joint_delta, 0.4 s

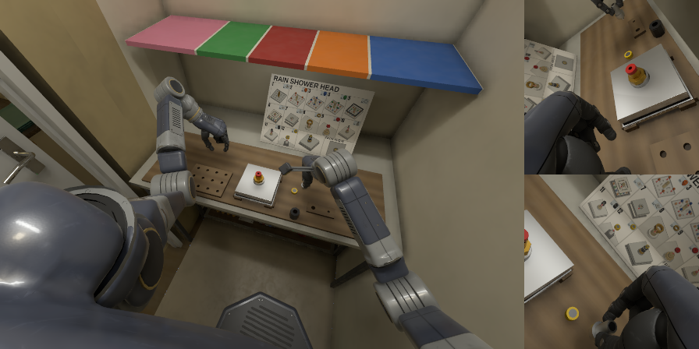R joints -1 38 -44 89 11 -83 26, 513 48 148, 0 0 -100, 93 38 0, 4, tips 16 33 125, 16 59 126, 7 45 62, -10 43 56, -22 42 51. L joints 34 54 -1 52 39 -112 -93, 528 385 155, 0 0 -100, -31 95 0, 20, tips 15 -22 124, 15 -72 125, 6 -43 74, -10 -40 66, -21 -39 60. Torso joints 656. Camera 103 31 690, 56 23 -80, 39 -92 0

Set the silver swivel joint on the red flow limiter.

R417556506427514518529496t501510497i502489497m500500500r500499500l501499501 L500500500500500500500499t500501500i500500500m500500500r500500501l500500500
